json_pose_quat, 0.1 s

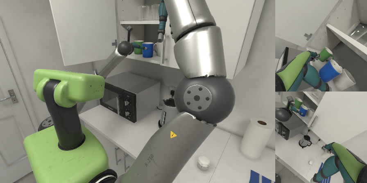R 376 -108 714, 0 0 -100, 98 21 0, 96, tips 15 -12 123, 21 106 124, 4 106 125, -13 107 122, -28 104 102. L 652 306 606, 97 -5 -22, -5 -100 0, 96, tips 15 13 123, 21 -106 124, 4 -106 126, -13 -107 122, -28 -105 102. Camera -45 -402 758, 62 65 -43, 72 -69 -1
{"right": {"position": [0.376, -0.108, 0.714], "rotation": [0.000, -0.630, -0.777, -0.001], "gripper": 0.096, "thumb": [0.015, -0.012, 0.123], "index": [0.021, 0.106, 0.124], "middle": [0.004, 0.106, 0.125], "ring": [-0.013, 0.107, 0.122], "little": [-0.028, 0.104, 0.102]}, "left": {"position": [0.652, 0.306, 0.606], "rotation": [0.015, 0.781, -0.020, 0.624], "gripper": 0.096, "thumb": [0.015, 0.013, 0.123], "index": [0.021, -0.106, 0.124], "middle": [0.004, -0.106, 0.126], "ring": [-0.013, -0.107, 0.122], "little": [-0.028, -0.105, 0.102]}}

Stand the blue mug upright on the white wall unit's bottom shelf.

{"right": {"position": [0.375, -0.108, 0.714], "rotation": [0.000, -0.630, -0.776, -0.001]}, "left": {"position": [0.628, 0.304, 0.605], "rotation": [0.044, 0.769, -0.053, 0.635], "middle": [0.004, -0.107, 0.126], "ring": [-0.013, -0.106, 0.122]}}
